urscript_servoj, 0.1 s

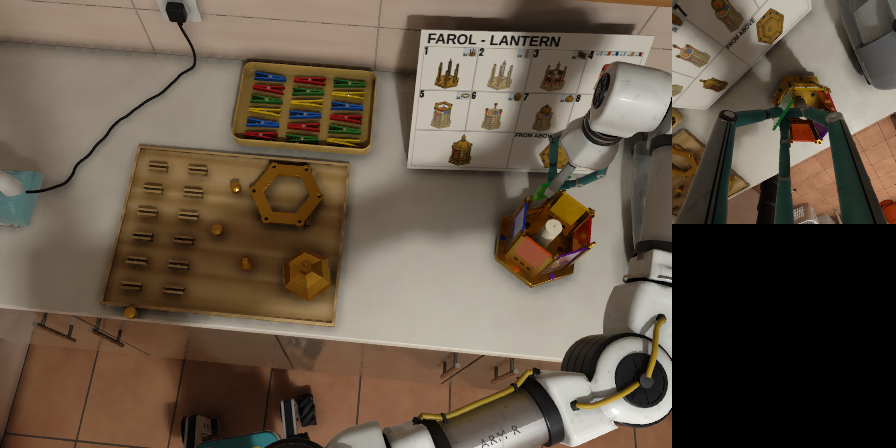R joints 74 85 -64 61 -97 95 -34, 434 -712 1095, 3 -2 -100, -99 -17 -3, 0, tips 0 -8 199, 4 4 198, -4 3 199. Torso joints 464. Base. Camera 63 -264 2041, 36 -6 -93, -16 -99 0
servoj([1.2905, 1.4781, -1.1222, 1.0681, -1.6888, 1.6592, -0.5903])
rq_move(255)
set_thumb([0.000, -0.008, 0.199])
set_index([0.004, 0.004, 0.198])
set_middle([-0.004, 0.003, 0.199])
set_torso([0.464])
set_base([0.000, 0.000, 0.0000])

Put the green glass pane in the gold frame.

servoj([1.2918, 1.4690, -1.1229, 1.0577, -1.6942, 1.6673, -0.6014])
rq_move(245)
set_thumb([0.000, 0.006, 0.194])
set_index([-0.010, -0.006, 0.191])
set_middle([0.011, -0.006, 0.192])
